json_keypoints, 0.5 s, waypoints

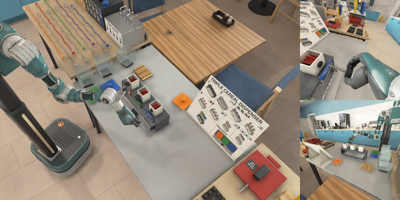R 245 -668 149, 39 -19 -90, -42 -91 1, 31, tips 15 23 124, 24 69 126, 6 69 125, -10 43 56, -22 42 51. Base. Camera -283 -1125 1320, 48 33 -82, 57 -82 0
{"arm": {"points": [197.8, -644.7, 257.2, 255.4, -644.5, 148.9, 233.9, -690.5, 149.3], "thumb": [14.5, 22.9, 124.2], "index": [23.6, 68.6, 125.7], "middle": [6.1, 68.9, 125.2], "ring": [-9.9, 43.1, 55.8], "little": [-21.7, 41.7, 51.0]}, "base": [0.0, 0.0, 0.000]}

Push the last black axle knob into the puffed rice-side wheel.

{"arm": {"points": [205.0, -651.4, 260.0, 260.6, -654.0, 152.2, 248.0, -687.4, 152.4], "thumb": [18.5, 51.8, 115.2], "index": [21.6, 52.6, 120.7], "middle": [5.7, 54.4, 120.1], "ring": [-10.2, 42.6, 56.1], "little": [-21.3, 41.7, 51.0]}, "base": [-0.1, 0.1, 0.000]}
